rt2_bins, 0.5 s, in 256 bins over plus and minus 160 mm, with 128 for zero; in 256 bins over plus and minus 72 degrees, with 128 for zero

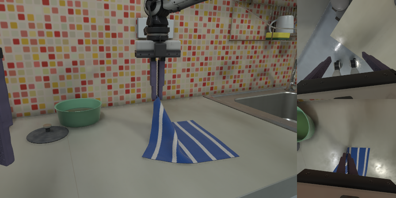R 439 -607 105, -1 -1 -100, -86 -52 1, 7. L 471 -73 148, 0 0 -100, 0 -100 0, 128. Camera 239 0 277, 34 -90 -28, -94 -35 1

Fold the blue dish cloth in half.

0 78 87 98 129 127 118 242 128 128 128 128 128 128 0
